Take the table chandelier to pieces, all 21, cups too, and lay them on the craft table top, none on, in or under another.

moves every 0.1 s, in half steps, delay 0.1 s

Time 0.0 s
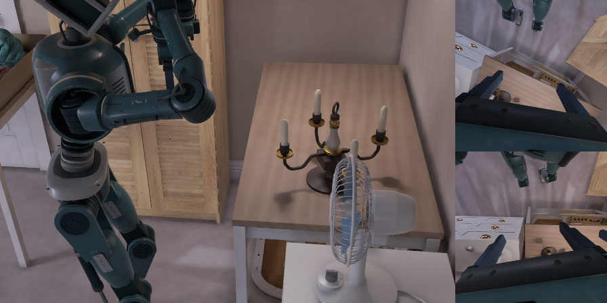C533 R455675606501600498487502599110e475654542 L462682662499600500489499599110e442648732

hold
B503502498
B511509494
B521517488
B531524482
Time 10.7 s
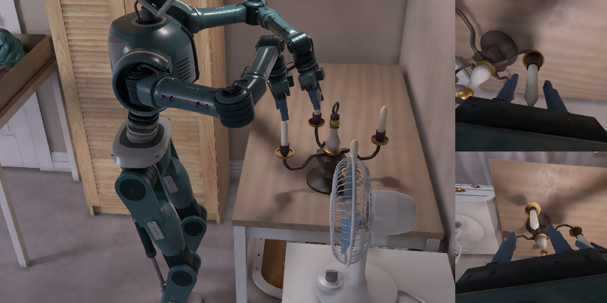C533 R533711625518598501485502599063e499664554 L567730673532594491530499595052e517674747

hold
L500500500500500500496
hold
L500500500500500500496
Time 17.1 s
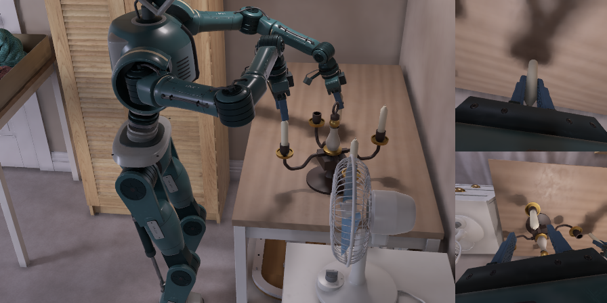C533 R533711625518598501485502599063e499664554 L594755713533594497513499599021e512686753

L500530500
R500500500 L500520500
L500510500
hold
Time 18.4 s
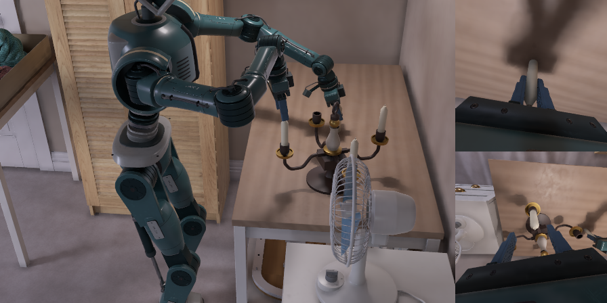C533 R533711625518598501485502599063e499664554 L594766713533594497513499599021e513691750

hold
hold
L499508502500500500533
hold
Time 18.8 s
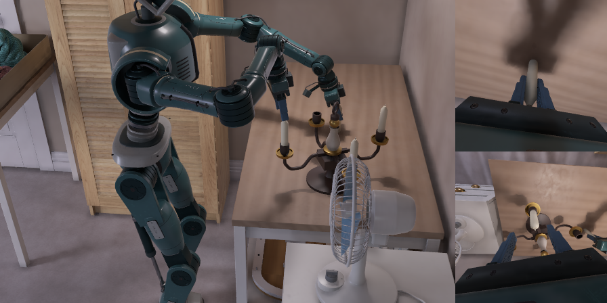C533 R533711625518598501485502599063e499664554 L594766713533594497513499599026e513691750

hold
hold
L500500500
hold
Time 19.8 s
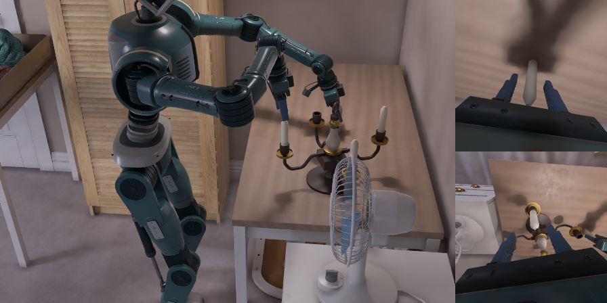C533 R533711625518598501485502599063e499664554 L593763713533594497513499599054e512689752

L486426494e496458524
L480420487e494460524
L472426472e495464518
L463434456
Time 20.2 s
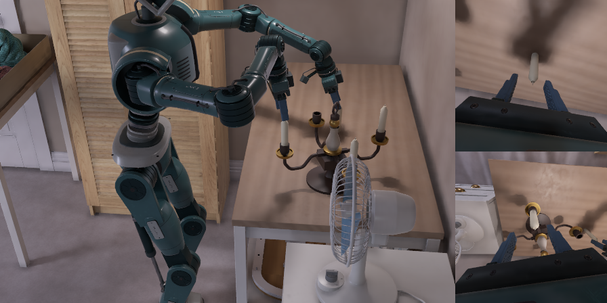C533 R533711625518598501485502599063e499664554 L590749711534594497513499599054e511682756

L457438443
L455442440
L453442440
L453446440500502500500
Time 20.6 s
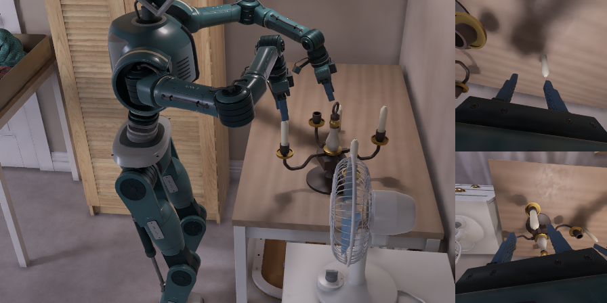C533 R533711625517598501485502599063e499664554 L580734699534594497513499599054e511675757

L457466433500508500500
L460490422501516502500e519488470
L465510418501520502500
L471524423498520501500
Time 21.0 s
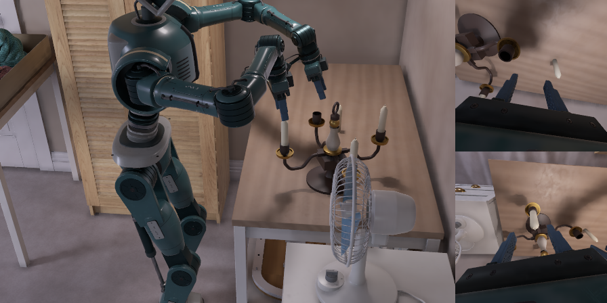C533 R533711625517598501485502599063e499665554 L571729684533594494521499598054e515673752

L478538444498516501500
L487548466500510500500
L496546485
L498542494
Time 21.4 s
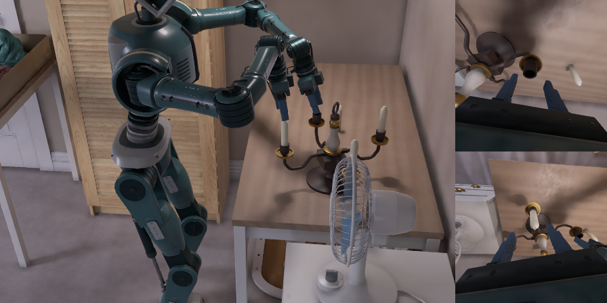C533 R533711625518598501485502599063e499664554 L567737674532594491530499595054e517678747

L500532500
L500522500
L500510500
L500504500
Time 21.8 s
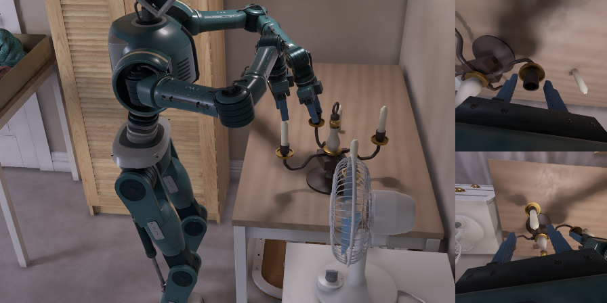C533 R533711625518598501485502599063e499664554 L567743673532594491530499595054e517680746

hold
hold
L500500500500500500496
hold
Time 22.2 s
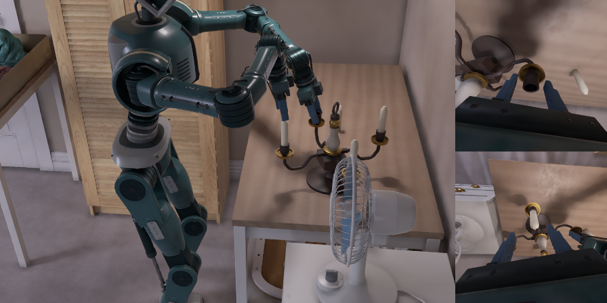C533 R533711625518598501485502599063e499664554 L567743673532594491530499595054e517681746

L500500500500500500496
L500500500500500500496
L500500500500500500496
L500500500500500500496
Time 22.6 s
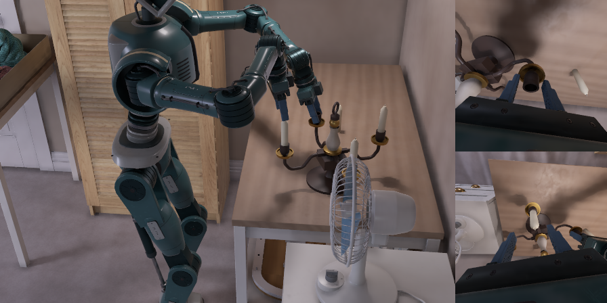C533 R533711625518598501485502599063e499664554 L567743673532594491530499595044e517681746

L500500500500500500496
L500500500500500500496
L500500500500500500496
L500500500500500500496
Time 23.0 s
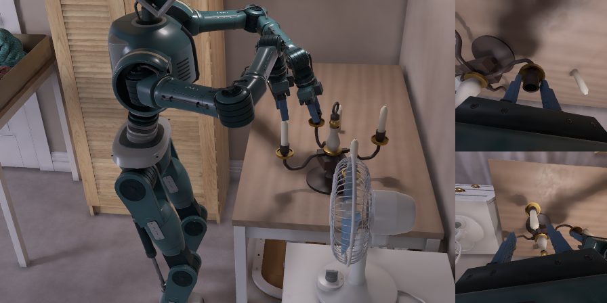C533 R533711625518598501485502599063e499664554 L567743673532594491530499595036e517681746

L500500500500500500496
L500500500500500500496
L500500500500500500496
L500500500500500500496
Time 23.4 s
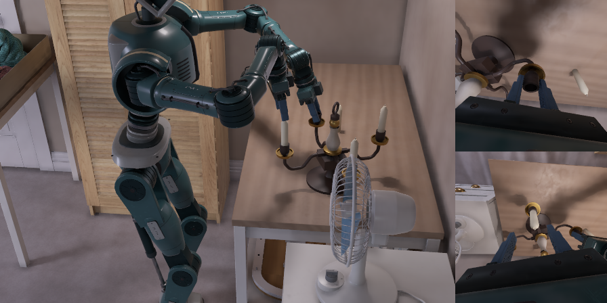C533 R533711625518598501485502599063e499664554 L567743673532594491530499595030e517681746

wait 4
L500498500
L500496500500500500506
L500494500
L500492500
hold
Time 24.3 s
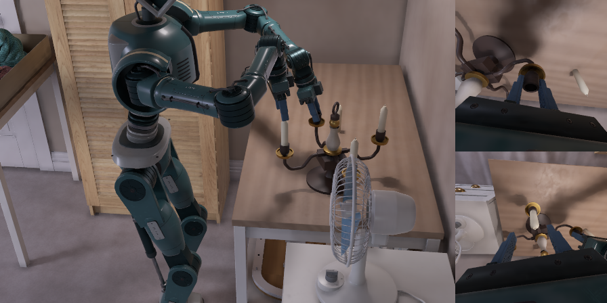C533 R533711625517598501485502599063e499664554 L567743673532594491530499595030e517680746

L501492502
hold
L501494502
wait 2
L501496502500496500500
L501496502500494500500
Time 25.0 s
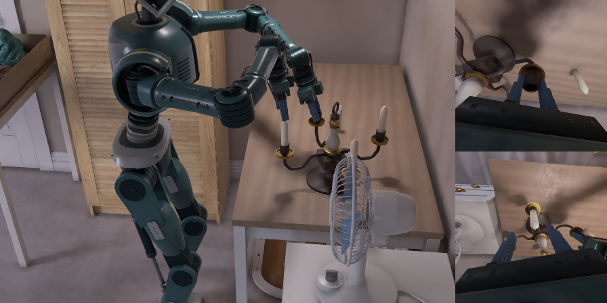C533 R533711625517598501485502599063e499664554 L567742673532594491530499595029e517680746

L501496504499488498500
L501496504499484498500
L501496504500480500500
L501498504500478500500
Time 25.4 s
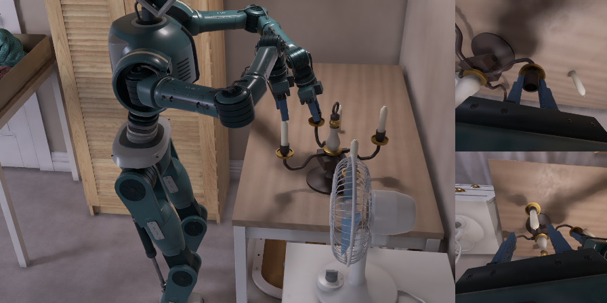C533 R533711625517598501485502599063e499664554 L567742673532594493524499597029e517680745

L501498504499476498500e504494491
L501500504499476498500
L501498504502478499500
L501500502500478500500
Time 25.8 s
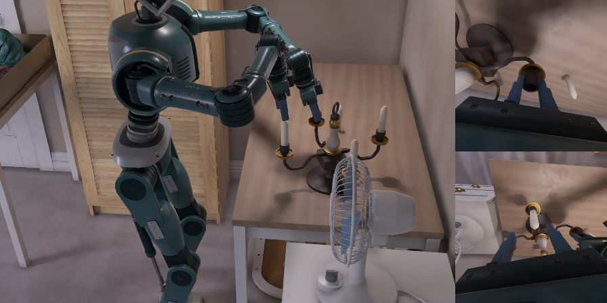C533 R533711625517598501485502599063e499664554 L567742673533594498506499600029e518680743

L501500504500478500500
L501500504500478500500
L501500502502480499500
L499498502502482499500
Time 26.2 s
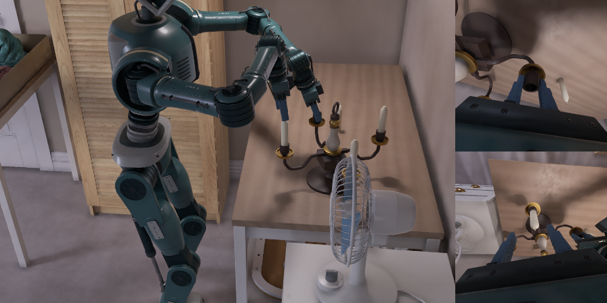C533 R533711625517598501485502599063e499664554 L568743673533594503490500600029e519681741

L498500501502486499500
L501500502502488499500
L501500502502490501500
hold
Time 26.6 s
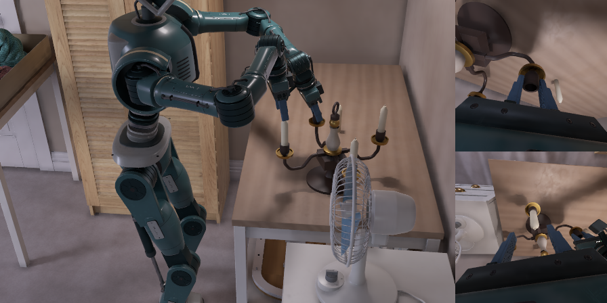C533 R533711625518598501485502599063e499664554 L568743674533594507480500598029e519681739

hold
hold
L498500501502496499500
L498500501502492499500
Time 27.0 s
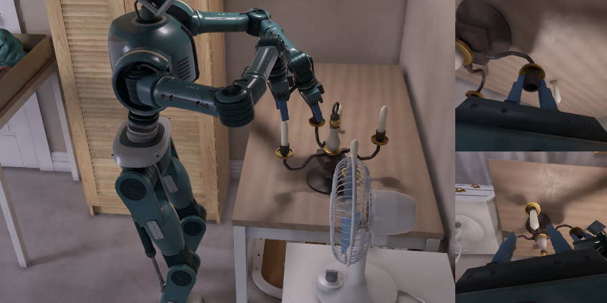C533 R533711625518598501485502599063e499664554 L568743674533594508478500597029e519681739

L498500501500490500500
L501500502500486500500
L501500502502482499500
L500500500502480501500e506494484
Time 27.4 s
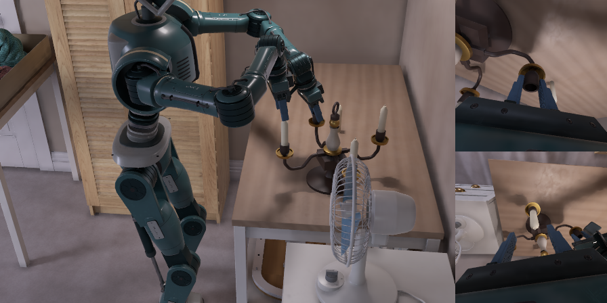C533 R533711625518598501485502599063e499664554 L568743674532594511468500595029e520682737

L498500501502476501500
L498500501502474499500
L501500502502474499500
L501498502500476500500
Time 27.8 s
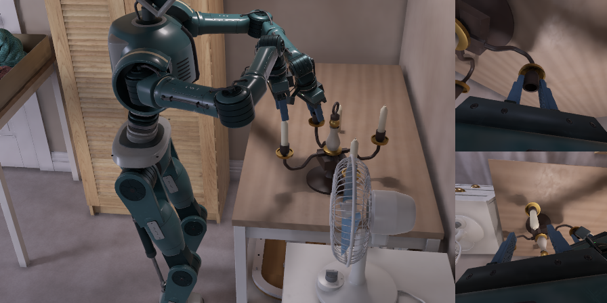C533 R533711625518598501485502599063e499664554 L568743674530594516453500588029e521681735

L498498501502476501500
L501498502502474499500
L501498502500474500500
L501498502500476500500
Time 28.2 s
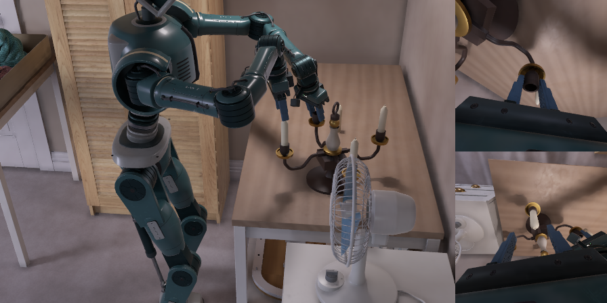C533 R533711625518598501485502599063e499664554 L568743674525594522436499577029e521683731

L500498500502474499500
L498498501502474499500
L498498501500476500500
L499498502500476500500
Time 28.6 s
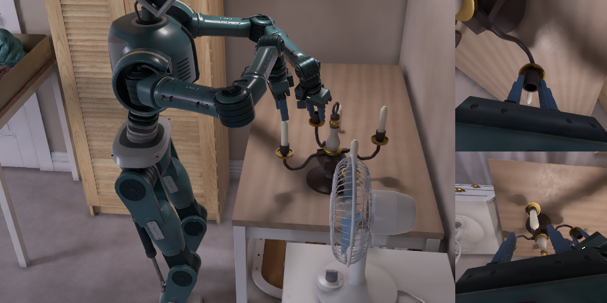C533 R533711625518598501485502599063e499664554 L568742674521594526423499564029e522683727

L498498501500476500500e503494487
L498498501500478500500
L501496502500482500500
L501496502500484500500
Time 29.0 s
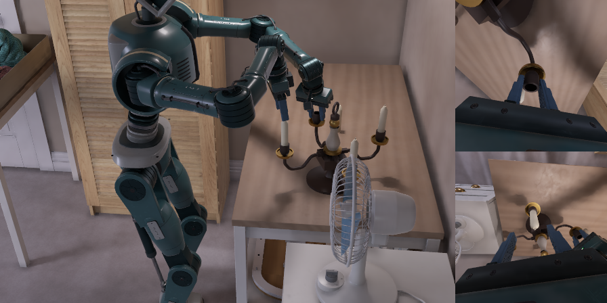C533 R533711625517598501485502599063e499664554 L568742674516594529414499551029e522683725

L500496500500486500500
L498496501499490498500
L499498502499492498500
hold
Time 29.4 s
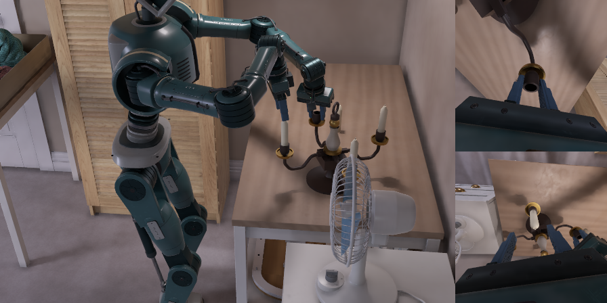C533 R533711625517598501485502599063e499664554 L567742675514594530410499544029e522683724

L501498502500498500500
hold
hold
L498500501500500500518
L498502501
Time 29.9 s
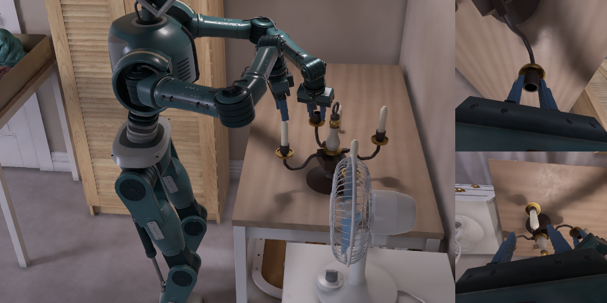C533 R533711625517598501485502599063e499664554 L568742675513594530410499543030e522683723

L498504501
hold
hold
hold
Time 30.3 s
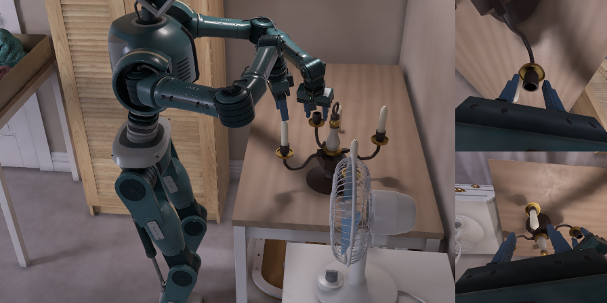C533 R533711625518598501485502599063e499664554 L567743675513594530410499543047e522684724

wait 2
L500500500499504502500
L502502499493510506500
L502502499488518509500
L500502500486526510500
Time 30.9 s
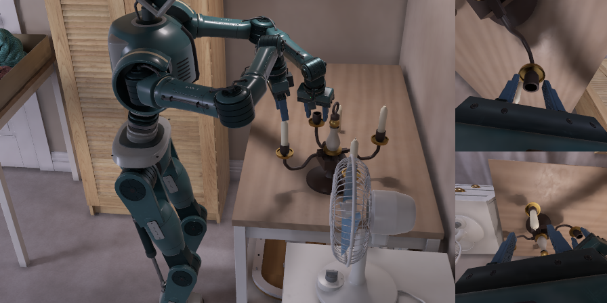C533 R533711625518598501485502599063e499664554 L568743675512596525413498549047e522684726

L499502498484528511500
L499502498483528513500
L499504498483528515500
L499504498483528513500
